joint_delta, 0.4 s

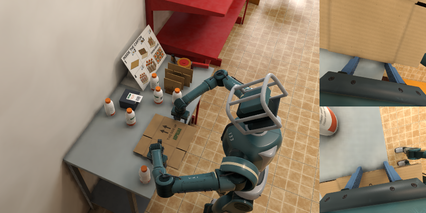R joints 71 42 -94 94 -111 82 -33, 461 -232 877, 0 -15 -99, -100 3 0, 61. L joints 85 30 -114 89 -90 58 -33, 472 120 878, -1 -11 -99, -100 3 0, 71. Torso joints 474. Base. Camera 132 860 2432, 25 -58 -78, -92 -39 -1

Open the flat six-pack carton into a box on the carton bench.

R499503503503503492497499 L498502503503499490499499 B500500500
